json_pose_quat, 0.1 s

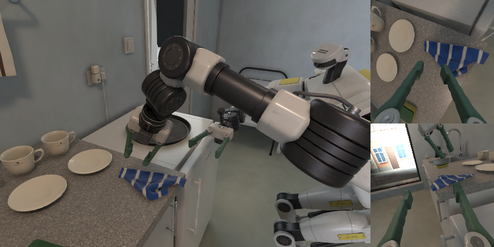R 546 304 972, 17 98 -5, 98 -17 0, 100. L 674 538 1045, 44 -16 -89, -88 -27 -38, 42. Camera 352 959 1412, 35 -82 -45, -91 -41 4
{"right": {"position": [0.546, 0.304, 0.972], "rotation": [0.444, -0.554, -0.465, -0.528], "gripper": 0.100}, "left": {"position": [0.674, 0.538, 1.045], "rotation": [0.075, -0.765, 0.598, -0.227], "gripper": 0.042}}

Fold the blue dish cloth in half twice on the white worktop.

{"left": {"position": [0.645, 0.538, 1.043], "rotation": [0.002, -0.847, 0.455, -0.277]}}
